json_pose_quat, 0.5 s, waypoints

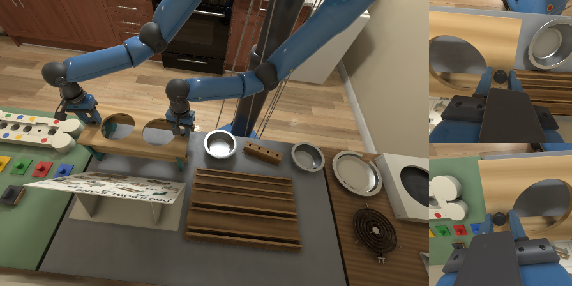R 595 -506 172, 0 1 -100, -45 89 1, 36. L 475 -165 171, 0 0 -100, -22 98 -1, 36. Base. Camera 843 95 833, -49 -16 -86, -43 90 8
{"right": {"position": [0.595, -0.506, 0.172], "rotation": [0.001, 0.233, -0.972, -0.006], "gripper": 0.036}, "left": {"position": [0.475, -0.165, 0.171], "rotation": [0.001, -0.109, 0.994, -0.002], "gripper": 0.036}, "base": [0.000, 0.000, 0.000]}

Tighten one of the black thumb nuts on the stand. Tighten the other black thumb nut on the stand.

{"right": {"position": [0.595, -0.507, 0.171], "rotation": [0.003, 0.694, -0.720, -0.006]}, "left": {"position": [0.476, -0.167, 0.171], "rotation": [-0.001, -0.602, 0.798, -0.005]}, "base": [-0.001, 0.000, 0.001]}
